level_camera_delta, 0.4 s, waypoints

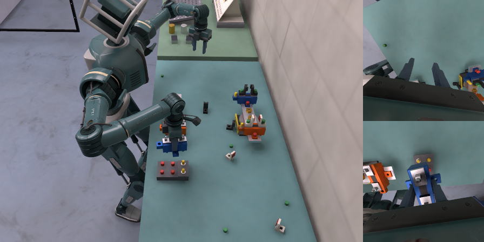R -16 921 802, -1 100 0, 14 0 -99, 40. L 109 882 1427, 1 100 -1, 86 -1 -50, 47. Base. Camera 1110, 1 70 71, 100 -2 0

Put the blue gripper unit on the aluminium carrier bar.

R502498667501506500460 L500500500500500500500 B500500500
